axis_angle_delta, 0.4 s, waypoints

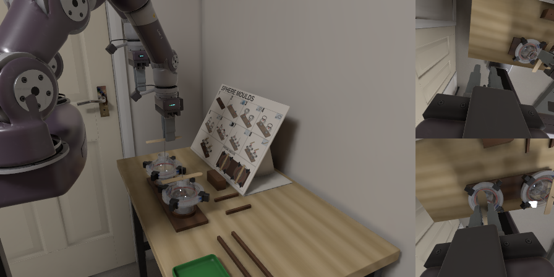R 385 124 173, 0 0 -100, 3 -100 0, 15. L 348 323 292, 0 0 -100, 3 -100 0, 20. Base. Camera 161 -704 483, 37 86 -35, 92 -40 -1

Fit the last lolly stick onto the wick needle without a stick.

right position: 0.0 -0.2 -0.5; rotation: 0.93 0.37 -0.06 0.1; gripper: 0.0
left position: 0.0 0.0 0.0
base: 0.0 0.0 0.0
